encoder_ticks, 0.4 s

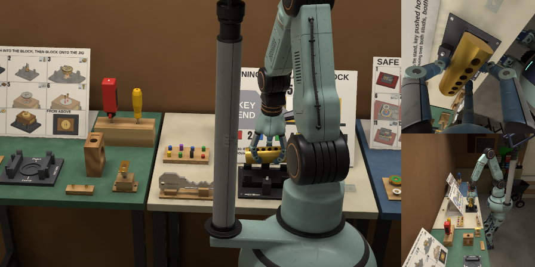R joints -16 17 135 -3 24 -158, 322 91 108, -1 0 -100, -100 7 1, 53, tips 0 -47 147, 24 16 148, -24 16 148. Torso joints 318. Base. Camera -1268 193 1163, 85 5 -53, 7 -100 1
1871,2244,3587,2016,2319,254,53,0,-47,147,24,16,148,-24,16,148,318,0,0,2048

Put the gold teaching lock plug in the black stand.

1861,2282,3613,1997,2251,228,47,0,-44,146,22,12,147,-22,13,147,318,0,0,2048
